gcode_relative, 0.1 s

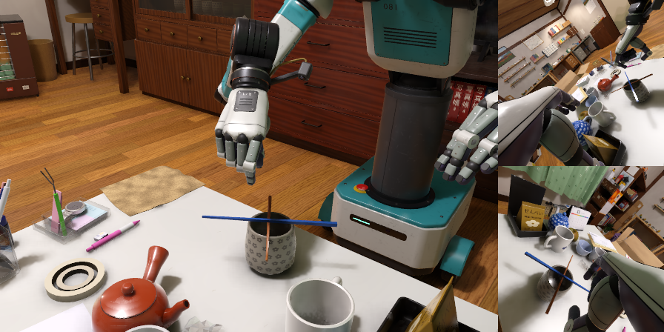R 618 -50 505, 0 5 -100, 88 47 3, 28, tips 16 15 108, 16 81 108, 6 36 87, -9 31 79, -18 32 70. L 570 250 593, 25 -15 -96, -81 50 -29, 93, tips 15 10 122, 21 -103 119, 4 -105 123, -13 -106 119, -28 -102 98. Camera 1083 308 817, -70 -56 -45, -63 78 1

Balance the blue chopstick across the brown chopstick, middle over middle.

T1 G91 G1 X-6.3 Y-12.1 Z3.8 A0.1 B-0.6 C-1.2 S42.5
T1 M100 (thumb) 0.0 -3.4 3.9
T1 M100 (index) 0.3 3.2 3.1
